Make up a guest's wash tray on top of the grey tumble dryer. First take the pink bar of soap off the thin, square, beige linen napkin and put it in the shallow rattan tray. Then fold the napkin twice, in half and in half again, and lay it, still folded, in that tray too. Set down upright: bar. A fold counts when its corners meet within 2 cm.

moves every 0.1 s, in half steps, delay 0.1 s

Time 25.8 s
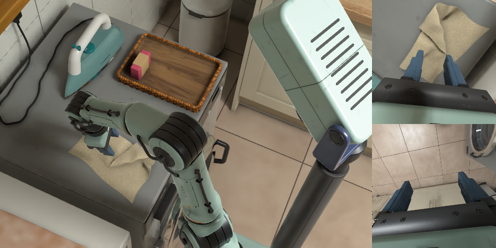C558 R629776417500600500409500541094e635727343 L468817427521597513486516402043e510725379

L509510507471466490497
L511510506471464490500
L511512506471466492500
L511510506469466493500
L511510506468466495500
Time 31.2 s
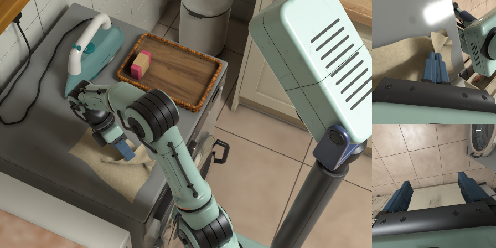C558 R629776417500600500409500541094e635727343 L480831425548584476539455420002e497737399

L502490488541522498500
L500492488538520500500
L499494490534520501500
L497494490528516502500
L499496492524514503500
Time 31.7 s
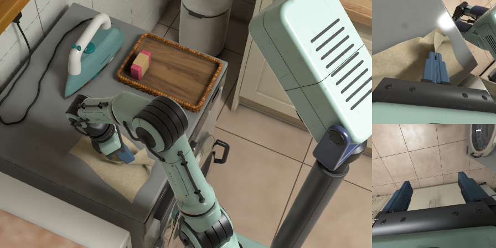C558 R629776417500600500409500541094e635727343 L480829422546589494525480405002e501731392

L499496490526514504500
L499496490530516504500
L498496486534520505500
L498496486538522505500
L498498484539524508500
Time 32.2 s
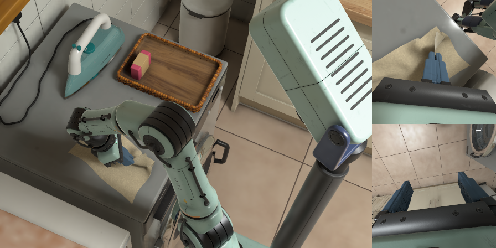C558 R629776417500600500409500541094e635727343 L480829420543590508513503401002e505728386

L498500486539524508500
L498500486537524507500
L496500487533520507500
L496500487527516506500
L497502490523514505500
